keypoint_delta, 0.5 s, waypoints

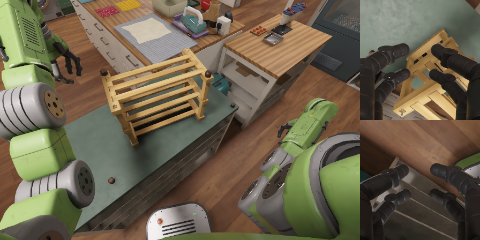R 528 735 358, -1 100 -1, -23 -1 -97, 25, tips 19 -21 146, 18 21 147, -18 21 146, -18 -20 146. L -407 404 460, -2 100 1, 29 0 96, 25, tips 19 21 147, 18 -21 146, -18 -21 147, -18 21 147. Base. Camera 801, 0 84 55, 100 0 0

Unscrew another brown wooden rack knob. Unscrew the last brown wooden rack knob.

R500500501498500495501500503t500500500i500500500m500500500r500500500 L500500501501500504499500495t500500500i500500500m500500500r500499500 B514540378
